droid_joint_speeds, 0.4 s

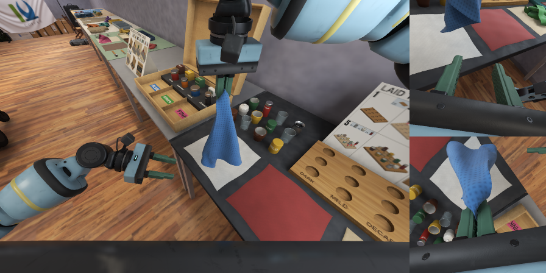R joints 136 17 -85 89 110 -101 -114, 469 -41 1131, 0 0 -100, -15 99 0, 3. L joints 52 54 -40 120 113 -51 -60, 399 109 923, 0 -93 -36, -100 0 0, 44. Torso joints 417. Base. Head 0 49. Camera 187 0 1321, 66 0 -75, 0 -100 0

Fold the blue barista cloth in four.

[0.02, 0.00, -0.03, 0.00, 0.02, 0.02, 0.48, 1.00, 0.00, 0.00, 0.00, 0.00, 0.00, 0.00, 0.00, 0.60, 0.000, 0.000, 0.000, 0.000, 0.00, 0.00]
